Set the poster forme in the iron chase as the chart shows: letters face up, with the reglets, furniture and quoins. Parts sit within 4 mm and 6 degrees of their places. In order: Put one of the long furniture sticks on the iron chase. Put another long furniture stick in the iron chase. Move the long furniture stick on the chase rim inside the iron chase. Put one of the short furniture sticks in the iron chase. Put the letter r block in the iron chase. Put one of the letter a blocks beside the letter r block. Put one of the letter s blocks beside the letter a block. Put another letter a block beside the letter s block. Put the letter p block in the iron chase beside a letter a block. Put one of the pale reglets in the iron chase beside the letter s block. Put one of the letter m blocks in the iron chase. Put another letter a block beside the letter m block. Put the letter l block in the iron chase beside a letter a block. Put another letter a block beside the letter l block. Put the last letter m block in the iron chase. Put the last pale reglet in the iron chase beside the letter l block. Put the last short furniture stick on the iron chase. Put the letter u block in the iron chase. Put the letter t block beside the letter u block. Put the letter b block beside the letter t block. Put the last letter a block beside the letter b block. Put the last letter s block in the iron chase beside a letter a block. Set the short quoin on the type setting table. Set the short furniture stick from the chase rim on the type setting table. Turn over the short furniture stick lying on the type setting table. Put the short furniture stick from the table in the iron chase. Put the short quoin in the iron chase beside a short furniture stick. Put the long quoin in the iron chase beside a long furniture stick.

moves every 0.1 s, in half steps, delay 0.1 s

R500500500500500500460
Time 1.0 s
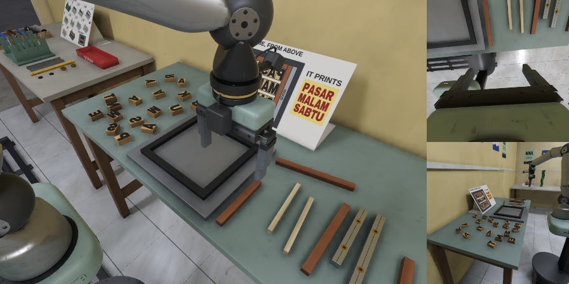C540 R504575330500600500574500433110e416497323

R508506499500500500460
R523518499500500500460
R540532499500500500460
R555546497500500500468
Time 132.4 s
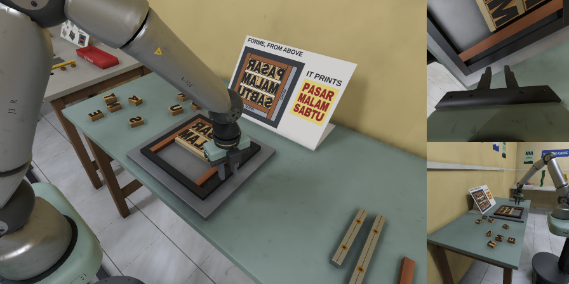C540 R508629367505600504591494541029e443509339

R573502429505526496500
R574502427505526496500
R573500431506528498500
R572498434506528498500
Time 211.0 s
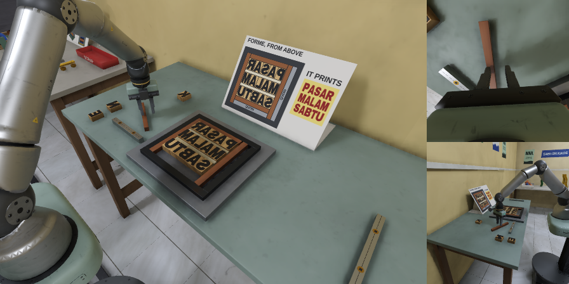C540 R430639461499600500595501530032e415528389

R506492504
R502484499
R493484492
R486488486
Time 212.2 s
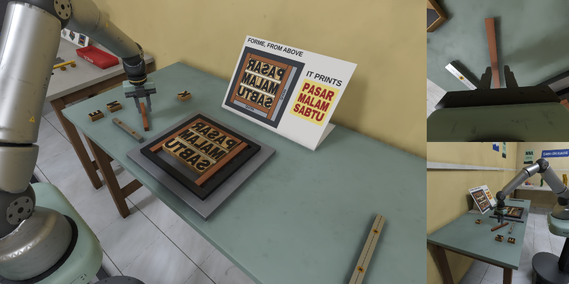C540 R427635459500600500595500530028e414525386

R496518500
R500518500
R501514502
R502508499
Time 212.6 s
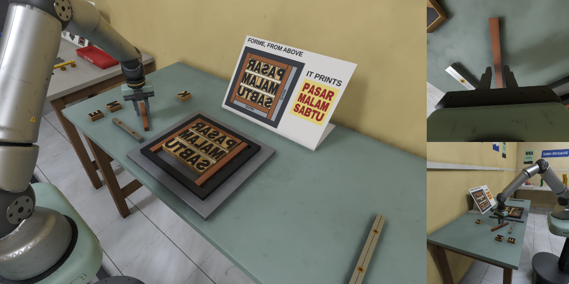C540 R426639459500600500595500530028e413526387

R502504499500500500483
R500502500
hold
hold
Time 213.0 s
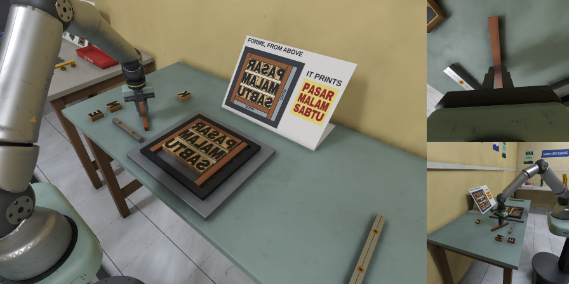C540 R426640459500600500595500530016e413526388

hold
R500498500498500505494
R500496500496500512500
R500494504494502522500
R498494505491504530500
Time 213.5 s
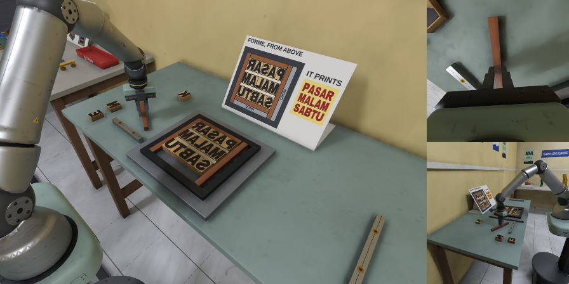C540 R426639459493600498595507530016e416527388

R497494508490504534500
R495496509491504536500
R495498509491504536500
R495500509490504534500
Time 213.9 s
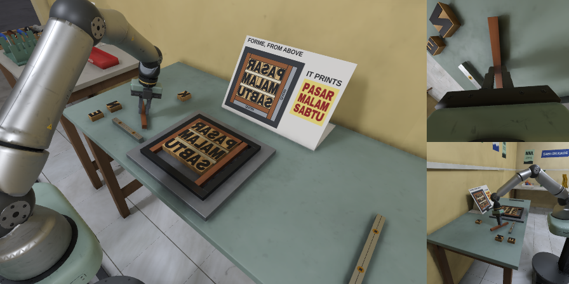C540 R425638461467594491591534525016e427534390

R495500509492504533500
R495500509493504535500
R496502506493504535500
R496506506492504533500
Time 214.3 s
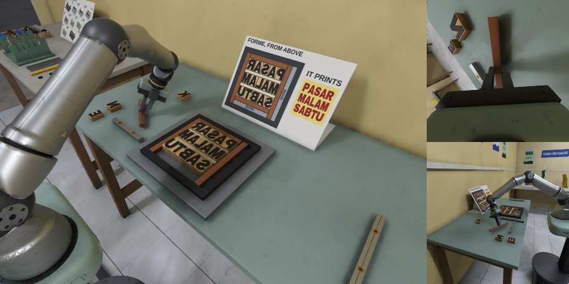C540 R424638463443581486579558520016e437545393

R498506505493504531500
R500506504493502531500
R501506502495502526500
R504506500497500519500
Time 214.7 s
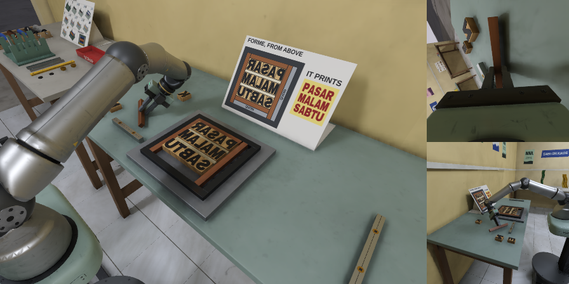C540 R423639464426565483563576514016e444558396

R513502501497500510500
R526502505
R531500507
R531500507500500500515
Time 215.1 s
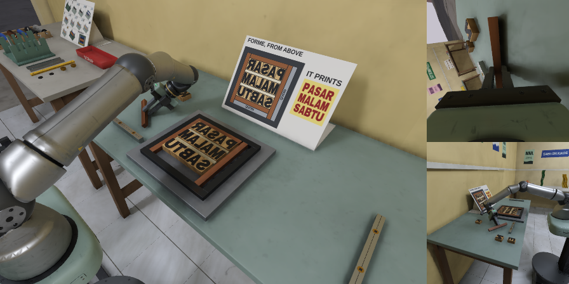C540 R427640464422560483558580513016e447566397

R530500505500500500507
R530500505
R535502507
R526496506
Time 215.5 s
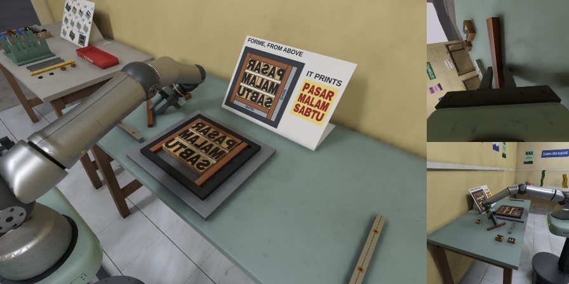C540 R435640466422560483558580513023e449571397

R521490504
R516486502
R509480501
R503476501501500497500
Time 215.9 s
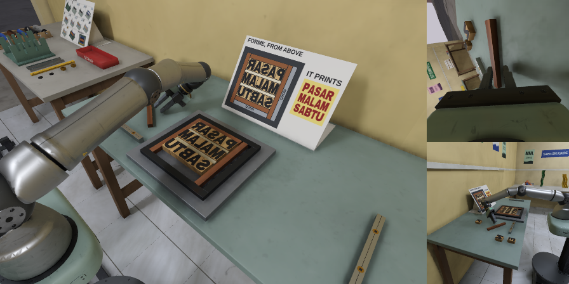C540 R439637467422560483558580513023e449575398

R498478501502500484500
R493482499507500469500
R483488496510500455500
R478494494510500446509e432372482
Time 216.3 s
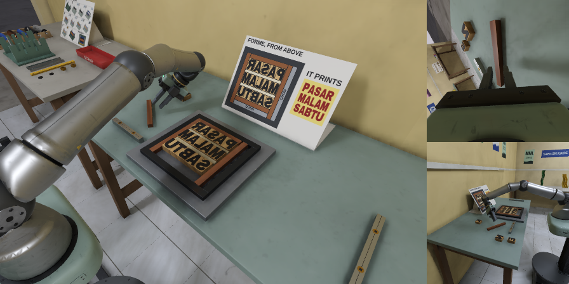C540 R438633467433573486571569516023e447564396

R474498494513500441500
R474502494513500441500
R475506493512500445500
R478508494511500448500
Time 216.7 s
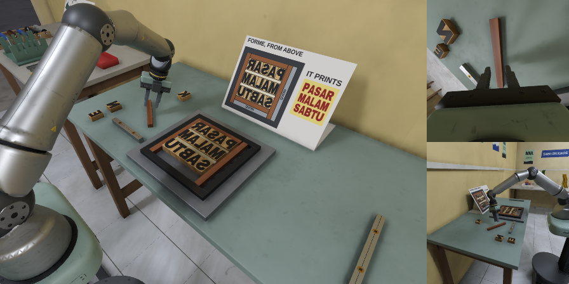C540 R432633465470595494593530520032e430538392

R482506494509500458500
R488506496507500469500
R496504500504500483500
R498500501500500494500
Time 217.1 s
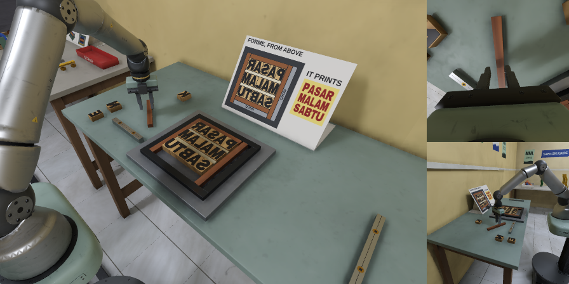C540 R429635464498600500598502521032e415528389

hold
R498502501
hold
hold
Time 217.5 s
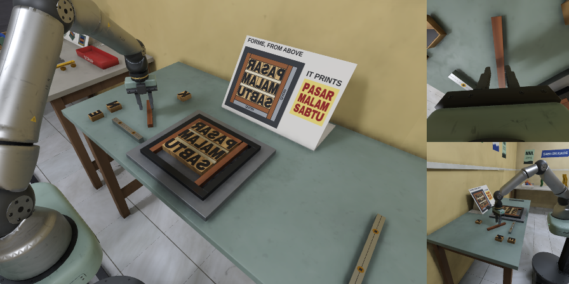C540 R429635464500600500598500521032e413527389

R504512505
R510526509
R507528506
R501520502
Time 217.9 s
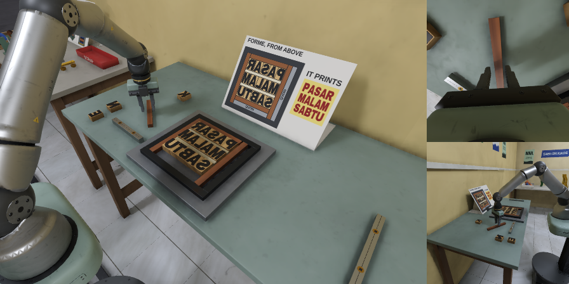C540 R430639465499600500598501521032e414530391

R500512500
R500506500
hold
R500500500500500500477
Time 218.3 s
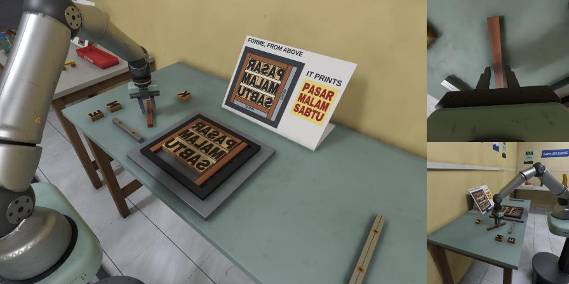C540 R430641465499600500598501521032e414531392

hold
hold
hold
R500496500
R500478500
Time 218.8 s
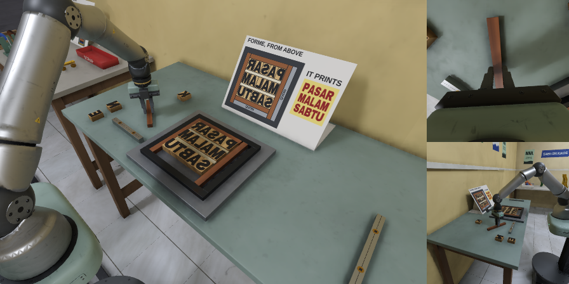C540 R430640465499600500598501521019e414531392

R502454499
R508444488500498500500
R516444472500496500500
R529456445500488500500
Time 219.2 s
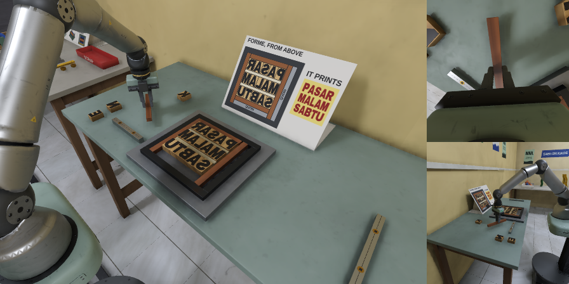C540 R431631463500600500597500522019e414527388

R538470419500482500500
R544486406500480500500
R542498403498480501500
R541500405498478501500
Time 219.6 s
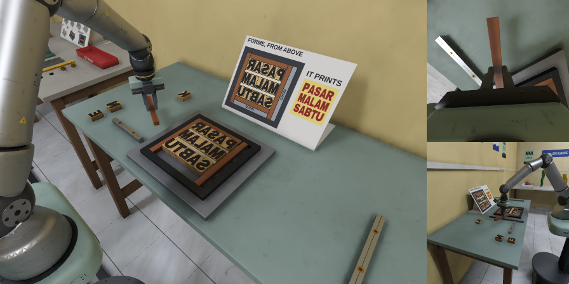C540 R440625445500600500593500535019e417516375

R541498405500478500500
R543498405500480500500
R546500406498480501500
R546502406498478501500
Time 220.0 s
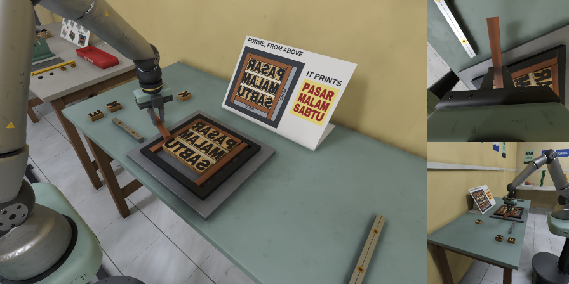C540 R450625424499600500586500550019e421508362

R545502404500478500500
R545500404500480500500
R543500405499480498500
R540504412499480498500
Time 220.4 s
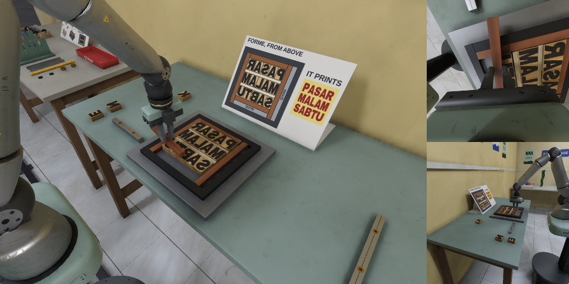C540 R460626402499600500577500564019e424504350

R537506422498482501500
R529512443498488501500
R517516463500492500500
R510512481
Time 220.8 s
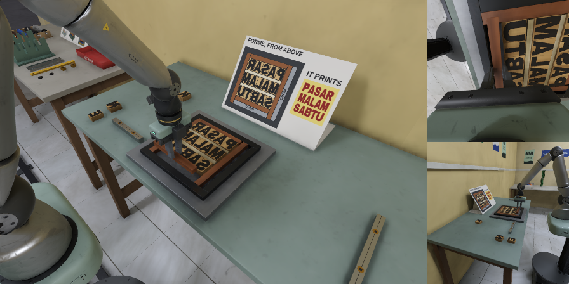C540 R467628387499600500569501573019e425502343

R504504494
hold
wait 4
R501498502
hold
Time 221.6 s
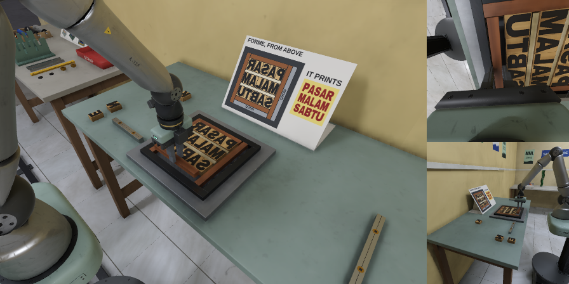C540 R468629386499600500568501573019e426502342

hold
hold
R498510501499498498500
R498520501
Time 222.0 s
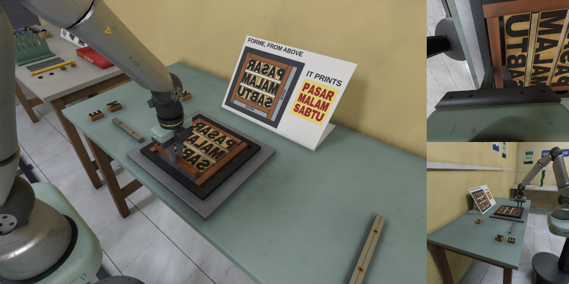C540 R468629386500600500568500573019e426502342

R498520501
R500516500
R500514500
R501514502
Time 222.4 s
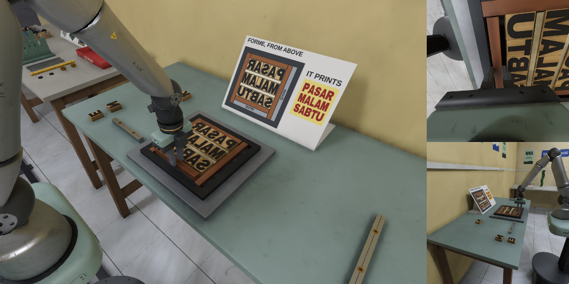C540 R468633386500600500567500574019e428504345

R503510503
R506504504
R504500505
R501500502500500500514
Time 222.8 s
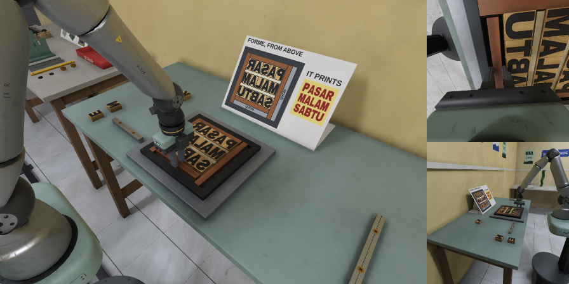C540 R469635387500600500567500574019e430505346

R500500500500500500504
hold
hold
hold
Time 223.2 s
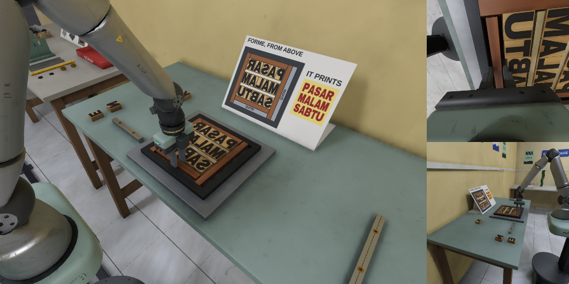C540 R469635387500600500567500574023e430505346

R497496499
R497492499
R499476498
R496464502
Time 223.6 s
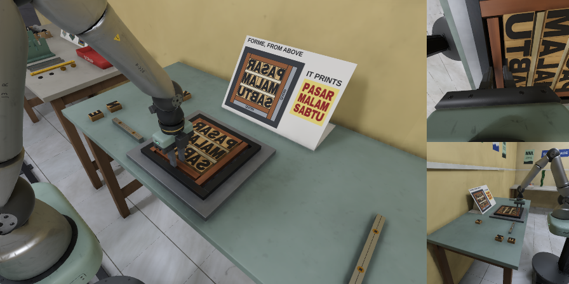C540 R468633387500600499567500574023e429504346

R480470519
R460486540500502500500
R443494556
R433498564501500502509
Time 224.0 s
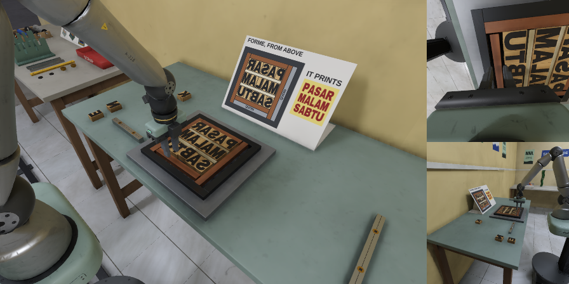C540 R462628393500600500568500573023e425502344

R428500568501500502500e476504531
R427500569
R427498569
R428498568500502500500
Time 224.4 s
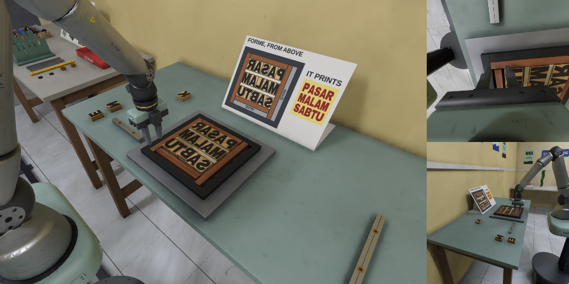C540 R446628408500600500568500573032e420503351

R427500569
R427502571
R429504570
R430506567
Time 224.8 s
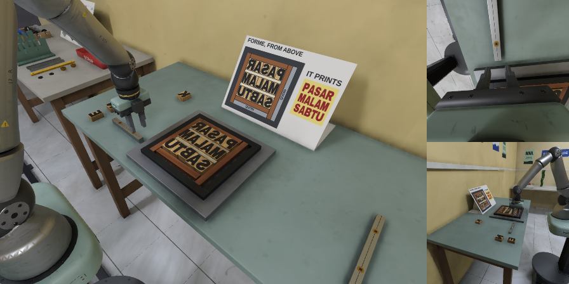C540 R430628423500600499569501573032e415506359

R436510561
R448516552
R463524537
R479526522
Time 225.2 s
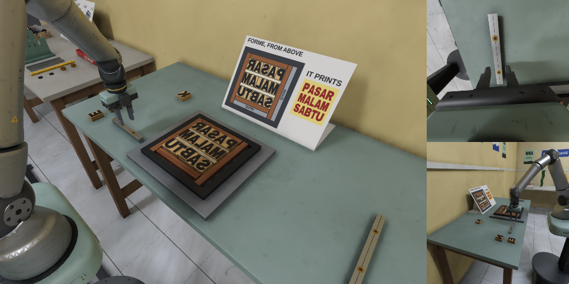C540 R416631436500600499569501573032e412510369

R490516508
R496506502
hold
hold
